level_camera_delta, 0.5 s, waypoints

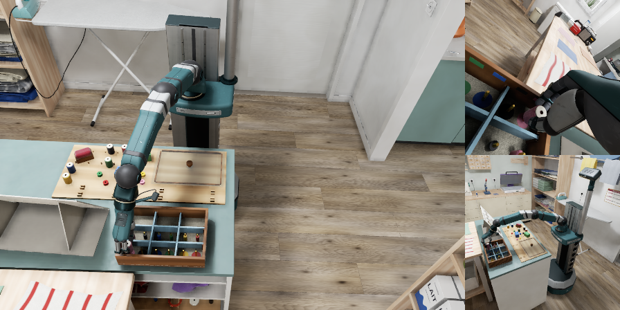R -282 1061 571, 0 100 -2, -20 -2 -98, 22, tips 15 29 125, 21 65 125, 5 65 126. Base. Camera 1133, 4 73 68, 100 -6 0

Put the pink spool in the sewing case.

R500500500500500500506t500497500i500502500m500503500 B500500500
